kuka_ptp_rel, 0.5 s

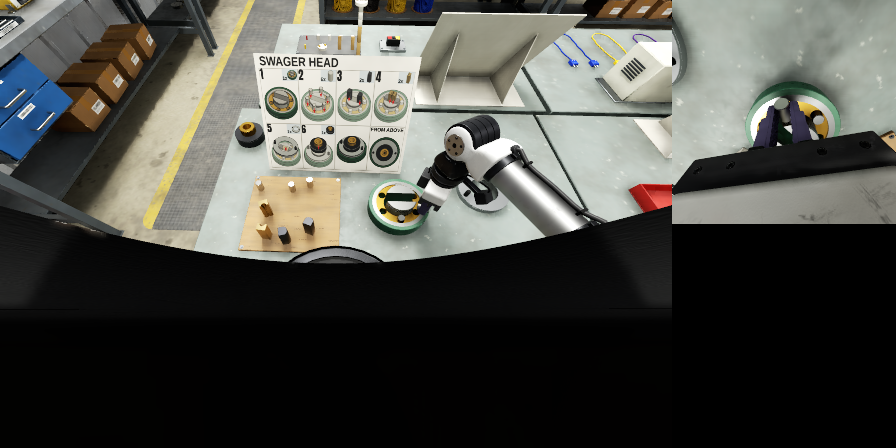R joints 102 92 -89 128 92 -90 -32, 539 -233 61, 0 0 -100, -85 53 0, 18. Torso joints 600. Base. Head 0 63. Camera 233 0 563, 45 0 -89, 0 -100 0

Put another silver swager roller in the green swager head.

PTP_REL {A1 -0.33, A2 2.30, A3 5.04, A4 -0.41, A5 4.64, A6 -3.16, A7 -0.22}
GRIP(13.2)
